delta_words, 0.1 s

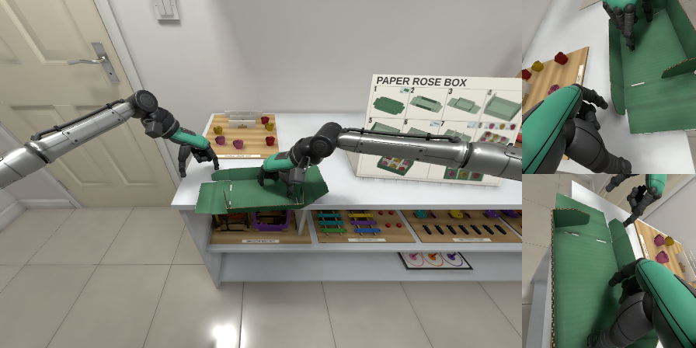R 38 396 379, 1 100 5, -86 -1 51, 53, tips 15 -1 125, 15 90 126, 6 44 70, -10 41 62, -21 40 56. L -184 371 431, -4 99 -13, -90 -9 -43, 57, tips 15 2 125, 15 -96 125, 6 -43 74, -10 -40 66, -21 -39 60. Base. Head 0 27. Camera 1192, 0 67 74, 100 0 0

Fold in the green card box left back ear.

R right 2 down 10 tipaway 0 close 15t500505500i501500500m500500500r500500501l500499501 L left 5 down 12 near 11 cw 3 tipright 1 open 1t500500500i500499500m500500500r500500500l501500499 B500500500 E500499
